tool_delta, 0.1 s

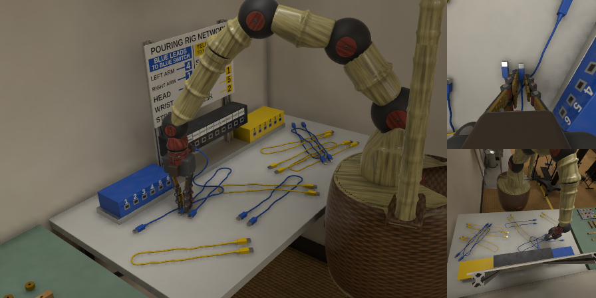R -175 839 1305, 0 100 0, -93 0 37, 14. Base. Camera 864, -2 44 90, 100 6 0

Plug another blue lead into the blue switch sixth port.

R499500497500500502494 B500500500
